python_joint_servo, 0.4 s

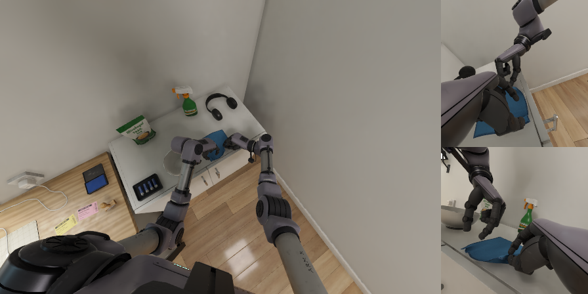R joints 32 -11 44 66 -71 -75, 521 79 86, -17 62 -77, 42 75 51, 0, tips 15 40 123, 21 53 124, 5 45 63, -12 43 56, -28 41 51. L joints 1 -9 107 19 -84 -28, 437 132 111, -15 -17 -97, -84 54 3, 20, tips 15 -22 124, 23 -71 125, 5 -44 74, -11 -40 66, -27 -37 59. Torso joints 523. Base. Camera 214 16 870, 35 11 -93, 29 -96 0
right.servo_j([0.561, -0.199, 0.763, 1.148, -1.244, -1.303])
right.gripper.move(0.000)
right.move_thumb(0.015, 0.040, 0.123)
right.move_index(0.021, 0.053, 0.124)
right.move_middle(0.005, 0.045, 0.063)
right.move_ring(-0.012, 0.043, 0.056)
right.move_little(-0.028, 0.041, 0.051)
left.servo_j([0.016, -0.157, 1.862, 0.339, -1.461, -0.488])
left.gripper.move(0.020)
left.move_thumb(0.015, -0.022, 0.124)
left.move_index(0.023, -0.071, 0.125)
left.move_middle(0.005, -0.044, 0.074)
left.move_ring(-0.011, -0.040, 0.066)
left.move_little(-0.027, -0.037, 0.059)
torso.move(0.523)
base.move(0.000, 0.000, 0.000)

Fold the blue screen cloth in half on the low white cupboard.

right.gripper.move(0.001)
right.move_thumb(0.016, 0.045, 0.121)
right.move_index(0.021, 0.049, 0.122)
left.servo_j([-0.002, -0.143, 1.830, 0.354, -1.417, -0.509])
left.gripper.move(0.014)
left.move_thumb(0.015, -0.026, 0.124)
left.move_index(0.022, -0.068, 0.125)
left.move_ring(-0.012, -0.040, 0.066)
